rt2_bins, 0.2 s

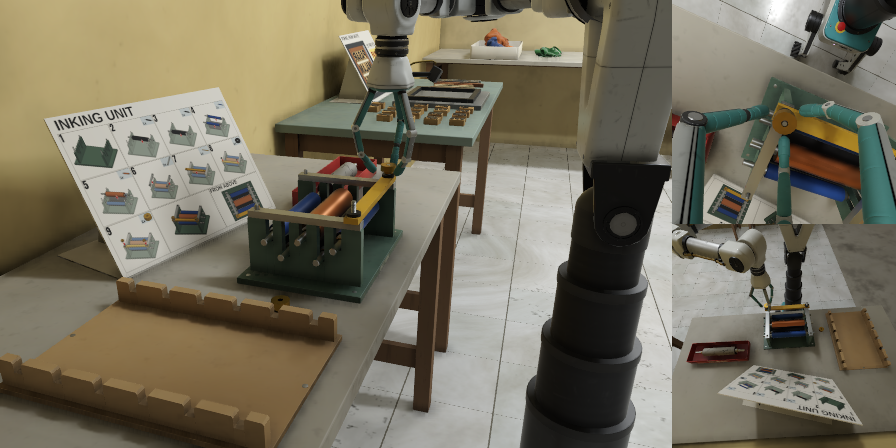R 362 -215 154, 0 0 -100, 19 98 0, 42, tips 0 -27 199, 24 14 199, -24 14 200. Camera 179 836 457, 24 -90 -37, -97 -26 0

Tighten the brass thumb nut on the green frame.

0 128 128 128 128 128 202 193 128 128 128 128 128 128 128 128 128
